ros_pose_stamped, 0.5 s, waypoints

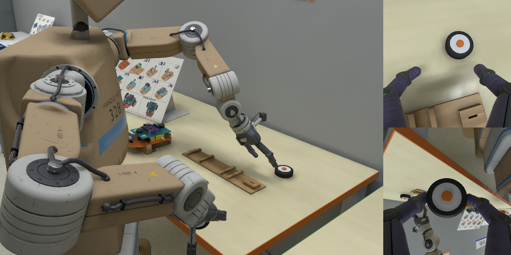R 295 -237 106, 12 73 -67, -99 17 0, 52, tips 0 -35 145, 0 34 146. L 546 128 58, 56 14 -82, 39 -91 12, 82, tips 0 50 146, 0 -49 146. Base. Camera 230 -935 613, 7 92 -38, 100 -7 1
right_pose: {position: {x: 0.2954, y: -0.2366, z: 0.1055}, orientation: {x: -0.589, y: 0.698, z: 0.262, w: 0.311}}
right_gripper: {position: 0.0522}
right_thumb: {thumb_x: 0.0000, thumb_y: -0.0351, thumb_z: 0.1453}
right_index: {index_x: 0.0000, index_y: 0.0337, index_z: 0.1458}
left_pose: {position: {x: 0.5460, y: 0.1283, z: 0.0578}, orientation: {x: -0.930, y: -0.209, z: -0.303, w: 0.006}}
left_gripper: {position: 0.0821}
left_thumb: {thumb_x: 0.0000, thumb_y: 0.0498, thumb_z: 0.1457}
left_index: {index_x: 0.0000, index_y: -0.0489, index_z: 0.1463}
base: {forward: 0.0000, left: 0.0000, turn_left: 0.000}

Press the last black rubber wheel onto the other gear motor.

right_pose: {position: {x: 0.2953, y: -0.2361, z: 0.1058}, orientation: {x: -0.589, y: 0.698, z: 0.262, w: 0.311}}
right_gripper: {position: 0.0377}
right_thumb: {thumb_x: 0.0000, thumb_y: -0.0015, thumb_z: 0.1333}
right_index: {index_x: 0.0000, index_y: -0.0139, index_z: 0.1244}
left_pose: {position: {x: 0.5822, y: 0.1133, z: 0.0504}, orientation: {x: -0.927, y: -0.114, z: -0.354, w: 0.042}}
left_gripper: {position: 0.0822}
left_thumb: {thumb_x: 0.0000, thumb_y: 0.0499, thumb_z: 0.1457}
left_index: {index_x: 0.0000, index_y: -0.0491, index_z: 0.1463}
base: {forward: 0.0000, left: -0.0001, turn_left: 0.000}
